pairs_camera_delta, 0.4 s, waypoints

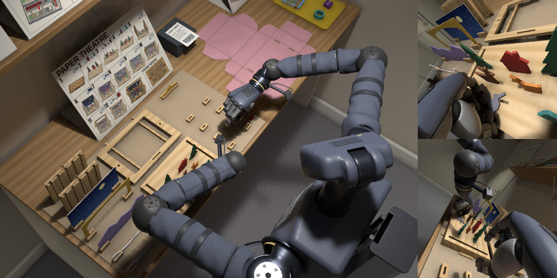R 79 -58 1501, -44 73 52, -57 22 -79, 18, tips 15 23 124, 15 70 125, 6 44 74, -10 40 66, -21 39 60. L -45 173 1469, -7 51 86, 98 -15 16, 5, tips 17 -33 106, 18 -62 107, 6 -43 74, -10 -40 66, -21 -39 60. Base. Camera 2194, 7 -52 -85

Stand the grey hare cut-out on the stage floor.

R: position x=+0 y=+0 z=+0 grip=+1 thumb thumb_x=+0 thumb_y=+0 thumb_z=+0 index index_x=-1 index_y=+0 index_z=+0 middle middle_x=+0 middle_y=+0 middle_z=+0 ring ring_x=+0 ring_y=+0 ring_z=+0 little little_x=+0 little_y=+0 little_z=+0 | L: position x=+2 y=+0 z=+0 rotation rx=-0.2 ry=+0.3 rz=-0.1 grip=-5 thumb thumb_x=+1 thumb_y=-3 thumb_z=-2 index index_x=+0 index_y=+5 index_z=-1 middle middle_x=+0 middle_y=+0 middle_z=-5 ring ring_x=+0 ring_y=+0 ring_z=-5 little little_x=+1 little_y=-1 little_z=-5 | base forward=+0 left=+0 turn_left=+0.0
